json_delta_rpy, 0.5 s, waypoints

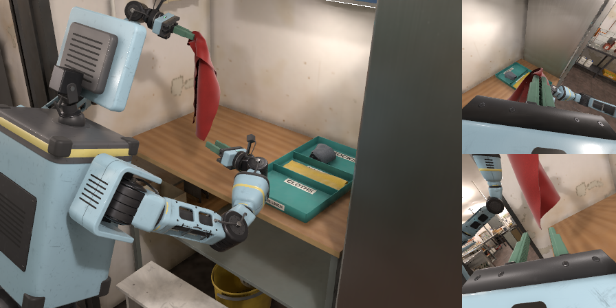R 593 -35 166, 2 99 12, 96 1 -28, 39. L 623 90 528, 40 -86 -32, -91 -42 0, 3. Base. Camera -533 -1129 969, 66 59 -47, 67 -74 0

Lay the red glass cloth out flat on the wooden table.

{"right": {"position": {"x": -1.0, "y": 58.4, "z": 8.3}, "rotation": {"roll": 5.0, "pitch": 1.6, "yaw": 7.1}, "grip": 0.29}, "left": {"position": {"x": -0.2, "y": 0.0, "z": 0.1}, "rotation": {"roll": 0.0, "pitch": 0.0, "yaw": -0.1}, "grip": 0.01}, "base": {"forward": 0.0, "left": -0.1, "turn_left": 0.0}}
